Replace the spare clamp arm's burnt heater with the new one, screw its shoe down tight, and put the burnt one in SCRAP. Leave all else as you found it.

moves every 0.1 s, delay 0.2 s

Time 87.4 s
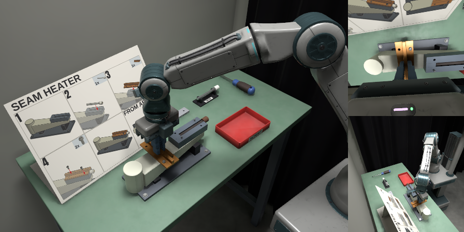C541 R488661398500600500575500566008e571576395

hold
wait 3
R501497500
R501493500
R500485500
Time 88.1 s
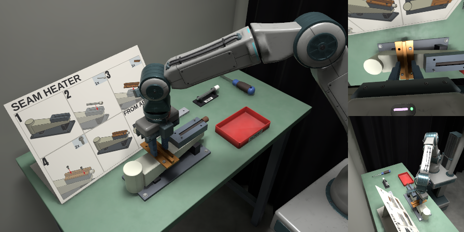C541 R488661398500600500575500566029e571576395

R500480501500501500506
R506477506500509500500
R514478513500519500500
R524483522500532500500
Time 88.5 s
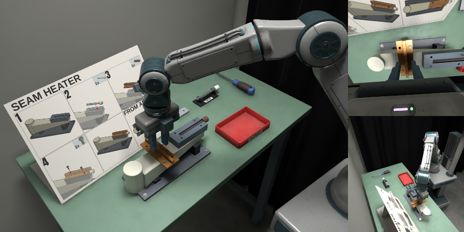C541 R488656398500600500575500566029e572574395

R531490529500542500500
R535494532500548500500
R538496533500550500500
R538498533500552500500
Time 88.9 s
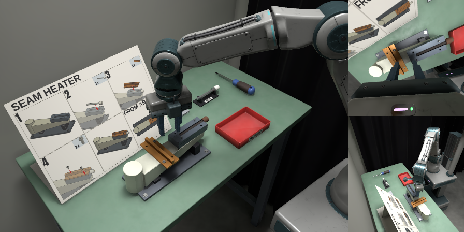C541 R497649406500600500596500528035e581569394

R538499533500552500500
R533503531500545500500
R529505527500536500500
R520505519500522499500
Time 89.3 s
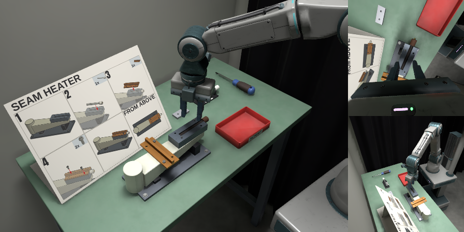C541 R513648420499600500589501455035e592563392

R513504511500511499500
R506503505
hold
hold
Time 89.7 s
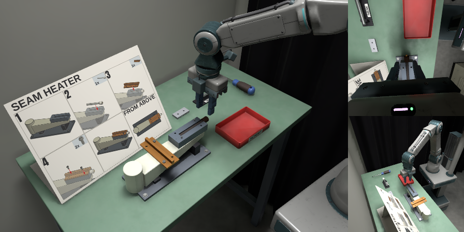C541 R522650428500600500567500426035e596561392

hold
hold
R500505499
R500512498500500500494
R500520498
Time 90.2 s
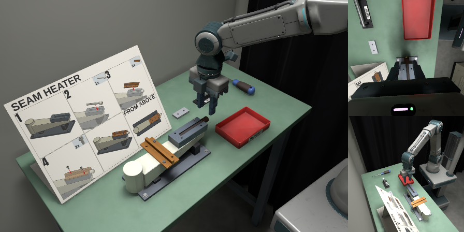C541 R522650429500600500567500425035e596561392

R501523498
R501519499
R500512500
hold
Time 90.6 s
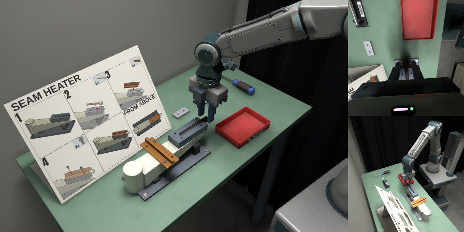C541 R522659428500600500566500425029e594562393

R500501500
R501500500501500500470
hold
hold
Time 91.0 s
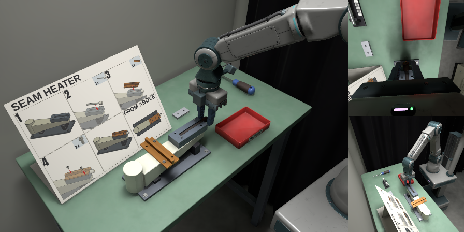C541 R522661428500600500566500425028e593563393

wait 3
R500497500
R500494500
R499488500
R500483501
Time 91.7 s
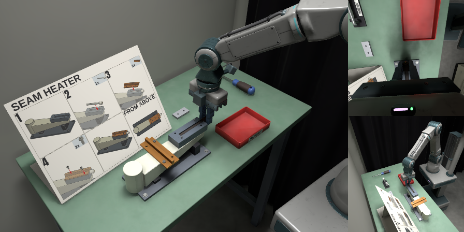C541 R523660428500600501566501425016e593563393

R505479503
R512480506
R525485512
R536492517499501500500
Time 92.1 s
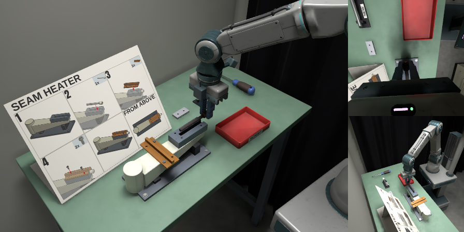C541 R523654429500600501567501425016e596562392

R543496521
R544500521500501500500
R542508520
R539517518500501500500
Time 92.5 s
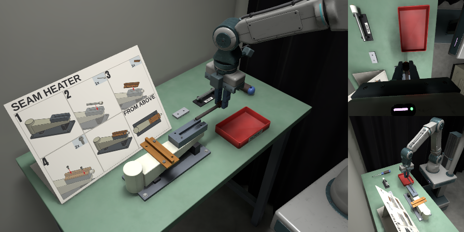C541 R537650435500600500566500425016e605558390

R535527517
R531534516500501500500
R528534515500502500500
R525529513
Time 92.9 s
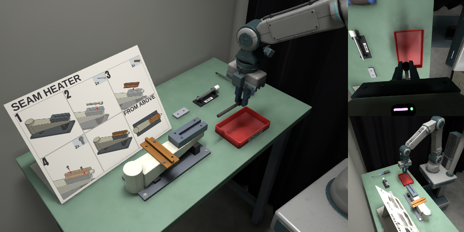C541 R553656443499600500565501424016e610557390

R519520509
R512511506
R505505503
hold
